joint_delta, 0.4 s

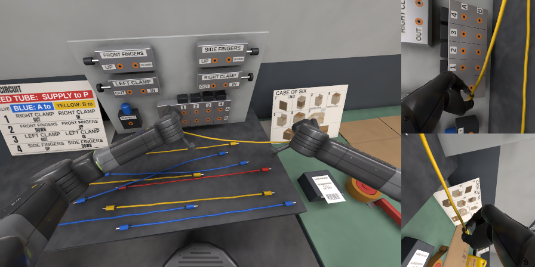R joints 43 61 -58 117 9 -89 34, 465 -403 140, 7 -69 -72, 100 3 7, 3, tips 14 34 124, 16 58 126, 6 45 62, -10 43 56, -22 42 51. L joints 52 26 -66 100 1 -82 21, 566 140 127, 39 57 -73, -87 48 -10, 3, tips 12 -34 124, 16 -58 126, 6 -45 63, -10 -43 55, -22 -42 51. Torso joints 379. Base. Head 0 48. Camera 71 -1 620, 67 0 -74, 0 -100 0

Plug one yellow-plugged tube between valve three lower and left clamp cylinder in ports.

R526561524540584654392497t503517495i503484494m500500500r500500500l500500500 L520585521593582563455497t503487496i502514495m500500500r500500500l500500500 B500500500
